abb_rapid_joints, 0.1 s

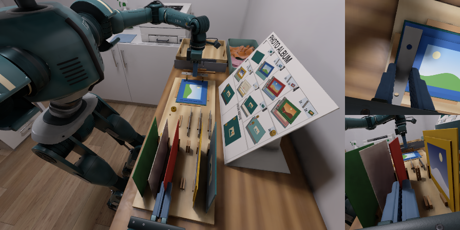R joints 64 68 -94 81 2 78 -120, 426 -255 928, -1 100 0, 100 1 1, 2. L joints 83 63 -83 106 -93 91 -137, 440 308 915, 0 0 -100, 1 -100 0, 21. Torso joints 359. Base. Camera 476 -388 1316, -15 69 -71, 98 20 -2
T_ROB_R: MoveAbsJ [64.4,68.3,-94.4,81.1,1.6,77.6,-120.3], vmax, fine, tool0;
T_ROB_R: g_MoveTo 2.3;
T_ROB_L: MoveAbsJ [83.1,63.4,-83.4,106.1,-92.5,91.2,-136.7], vmax, fine, tool0;
T_ROB_L: g_MoveTo 20.8;
Set_torso [359.3];
Set_base [0.0,0.0,0.0];

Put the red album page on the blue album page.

T_ROB_R: MoveAbsJ [64.4,68.4,-94.4,81.3,1.7,77.4,-120.4], vmax, fine, tool0;
T_ROB_R: g_MoveTo 0.0;
T_ROB_L: MoveAbsJ [83.1,61.9,-83.3,106.6,-92.7,91.4,-134.8], vmax, fine, tool0;
T_ROB_L: g_MoveTo 10.3;
Set_base [0.2,-0.1,0.0];
